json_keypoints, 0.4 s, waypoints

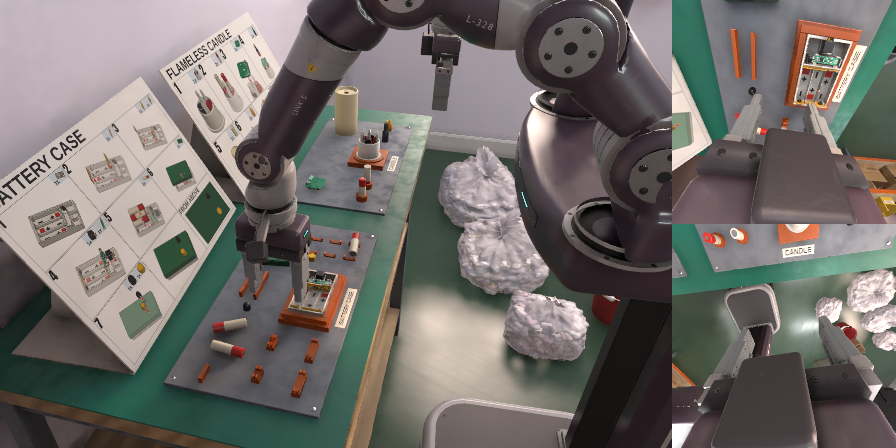R 276 -308 999, 0 0 -100, 0 -100 0, 94. L 490 155 864, -1 0 -100, -99 12 1, 61. Camera 295 755 1418, 14 -80 -58, -98 -18 0
{"right": {"points": [276.4, -308.5, 1118.6, 276.2, -251.2, 998.7, 276.2, -365.2, 998.5]}, "left": {"points": [490.7, 155.2, 984.3, 449.6, 159.6, 864.6, 530.2, 149.7, 864.1]}}

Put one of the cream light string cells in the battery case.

{"right": {"points": [276.2, -308.4, 1118.7, 276.1, -251.1, 998.8, 275.9, -365.1, 998.5]}, "left": {"points": [540.7, 243.0, 976.2, 500.3, 249.9, 856.3, 580.3, 236.1, 856.1]}}
